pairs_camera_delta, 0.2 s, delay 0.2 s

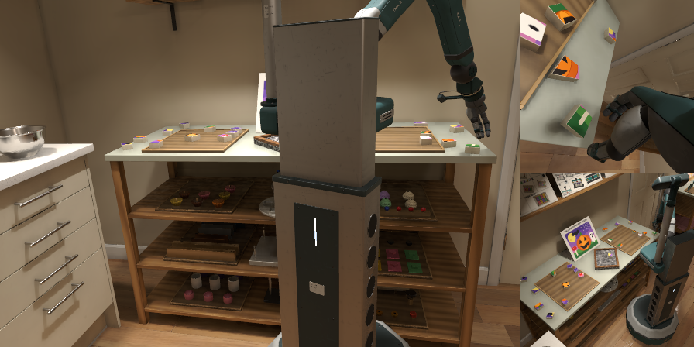R 747 -133 1360, 22 98 -2, 65 -13 75, 55, tips 15 12 124, 21 81 126, 4 82 126. Base. Camera 402, -6 -95 -31

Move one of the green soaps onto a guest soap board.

position x=-4 y=+0 z=+4 rotation rx=+0.0 ry=-0.4 rz=-0.2 grip=+1 thumb thumb_x=+0 thumb_y=+1 thumb_z=+0 index index_x=+0 index_y=+1 index_z=+0 middle middle_x=+0 middle_y=+0 middle_z=+0 | base forward=+0 left=+0 turn_left=+0.0
